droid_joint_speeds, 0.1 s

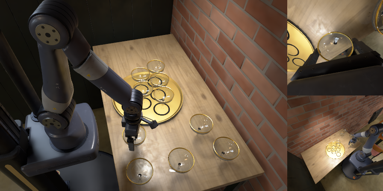R joints 19 21 122 0 38 6, 327 -88 111, -1 1 -100, -42 -91 0, 110. Torso joints 515. Base. Camera 235 -555 888, 18 64 -74, 96 -28 -1

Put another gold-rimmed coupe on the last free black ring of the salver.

[0.00, 0.00, 0.00, 0.00, 0.00, 0.00, 0.03, 0.000, 0.000, 0.000, 0.00]
